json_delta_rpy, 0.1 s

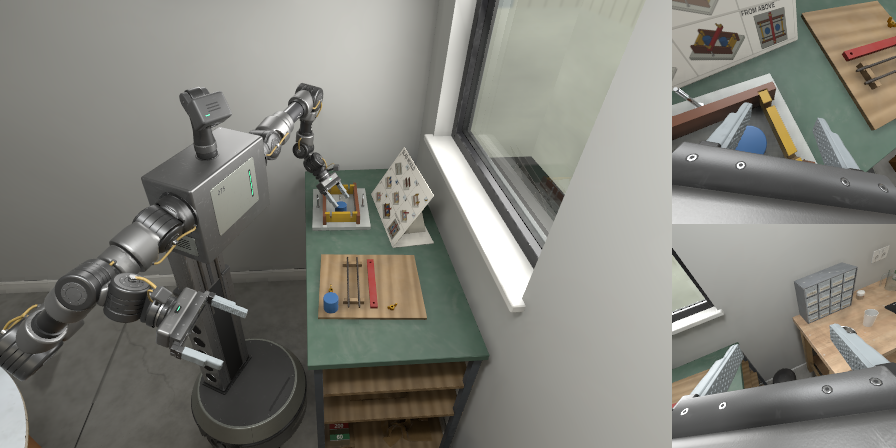R 460 -474 557, 93 21 -31, 21 -98 -1, 110. L 229 582 135, 70 -12 -70, -17 -99 0, 78. Base. Camera 853 -840 1229, -33 71 -62, 91 42 0

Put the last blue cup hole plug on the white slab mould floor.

{"left": {"position": {"x": 13.6, "y": -25.2, "z": -0.2}, "rotation": {"roll": 0.1, "pitch": 0.0, "yaw": -4.6}}}
